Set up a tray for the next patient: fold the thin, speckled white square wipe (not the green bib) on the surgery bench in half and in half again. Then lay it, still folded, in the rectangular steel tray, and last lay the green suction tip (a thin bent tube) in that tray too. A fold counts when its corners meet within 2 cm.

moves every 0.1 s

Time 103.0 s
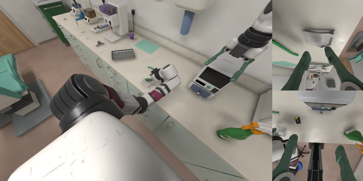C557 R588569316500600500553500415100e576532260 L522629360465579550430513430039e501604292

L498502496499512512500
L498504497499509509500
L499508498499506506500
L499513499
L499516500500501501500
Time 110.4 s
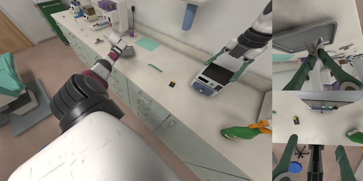C557 R588569316500600500553500415100e576532260 L457613434487571570402500482003e455579335

R501519500e500519500 Le494512502
R500520500e500521500 Le494512503
R500520500e500522500 Le495512503
R500521500e500522500 Le495511503
R500521500e501522500 Le496511503
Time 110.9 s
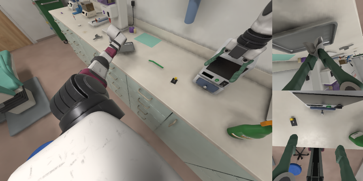C557 R588570316500600500553500415100e576533260 L457603434487571570402500482003e452575336

R500520500e501522500 Le497510503
R500519499e501521500 Le498509503
R500517499e500518500 Le498509503
R500517500e500517500 Le498509503
R500516500e500517500 L500500500e499509503
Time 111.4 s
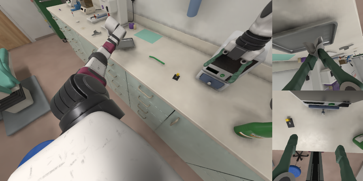C557 R588571316500600500553500415100e576534260 L457593434487571570402500482003e451571338

R500515500e500516500 Le499509503
R500514500e499514500 L500500500e499509503
R500511500e499511500 Le500509503
R500509500e499509500 Le500507503
R500506500e500507500 Le500504502
